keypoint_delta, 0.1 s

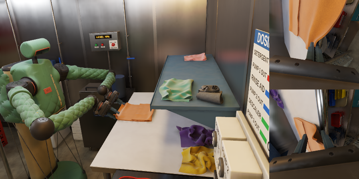R -188 716 1439, 81 57 -10, -57 82 8, 42. L -151 733 1670, 79 57 -23, -55 82 16, 3. Base. Camera 1646, -3 34 94, 100 8 0

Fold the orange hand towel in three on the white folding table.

R496504501494510501510488498 L500500500503496499498504500 B500500500
